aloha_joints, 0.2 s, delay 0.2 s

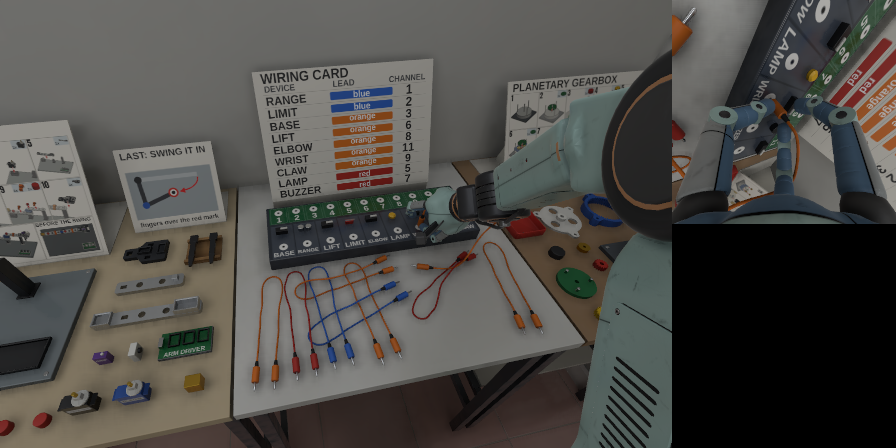R joints 18 15 115 84 21 -98, 547 -102 72, 63 12 -77, 77 4 63, 28, tips 0 -21 147, 19 11 147, -20 12 147. Torso joints 146. Base. Camera 63 195 598, 68 -13 -72, -19 -98 0
[0.315, 0.269, 2.001, 1.464, 0.359, -1.705, 0.20, 0.000, -0.021, 0.147, 0.019, 0.011, 0.147, -0.020, 0.012, 0.147, 0.146, 0.000, 0.000, 0.000]

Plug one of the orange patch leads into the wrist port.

[0.319, 0.269, 2.010, 1.536, 0.368, -1.776, 0.18, 0.000, -0.021, 0.147, 0.018, 0.010, 0.147, -0.017, 0.010, 0.146, 0.146, 0.000, 0.000, 0.000]
